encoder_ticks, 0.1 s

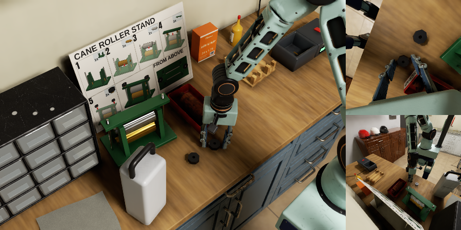R joints 25 45 30 123 -54 26 -84, 420 11 853, 0 0 -100, 74 67 0, 52. Torso joints 431. Base. Camera -9 615 1876, 45 -44 -77, -68 -73 1
2328,2558,2387,3453,1438,2338,1097,52,431,0,0,2048

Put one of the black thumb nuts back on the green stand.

2330,2556,2389,3453,1439,2340,1095,12,431,0,0,2048
